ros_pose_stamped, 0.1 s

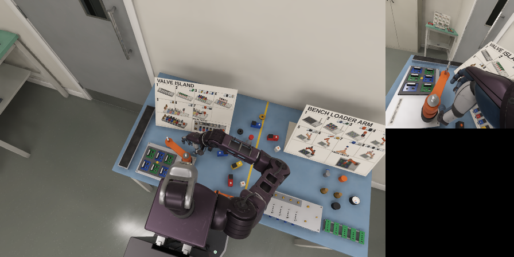R 344 85 1003, -32 19 -93, 51 86 0, 36, tips 14 7 97, 13 74 100, 5 37 74, -9 34 56, -19 34 49. Base. Camera -8 -71 2076, 39 14 -91, 27 -96 -3
pose: {position: {x: 0.3435, y: 0.0852, z: 1.0031}, orientation: {x: -0.259, y: -0.947, z: -0.051, w: 0.184}}
gripper: {position: 0.0355}
thumb: {thumb_x: 0.0140, thumb_y: 0.0075, thumb_z: 0.0971}
index: {index_x: 0.0134, index_y: 0.0742, index_z: 0.1000}
middle: {middle_x: 0.0048, middle_y: 0.0371, middle_z: 0.0736}
ring: {ring_x: -0.0086, ring_y: 0.0340, ring_z: 0.0557}
little: {little_x: -0.0187, little_y: 0.0339, little_z: 0.0487}
base: {forward: 0.0000, left: 0.0000, turn_left: 0.000}

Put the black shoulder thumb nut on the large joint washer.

pose: {position: {x: 0.3436, y: 0.0852, z: 1.0030}, orientation: {x: -0.259, y: -0.947, z: -0.051, w: 0.184}}
gripper: {position: 0.0781}
thumb: {thumb_x: 0.0130, thumb_y: -0.0105, thumb_z: 0.1031}
index: {index_x: 0.0184, index_y: 0.0862, index_z: 0.1050}
middle: {middle_x: 0.0048, middle_y: 0.0831, middle_z: 0.1055}
ring: {ring_x: -0.0086, ring_y: 0.0341, ring_z: 0.0559}
little: {little_x: -0.0177, little_y: 0.0329, little_z: 0.0497}
base: {forward: 0.0000, left: -0.0001, turn_left: 0.000}
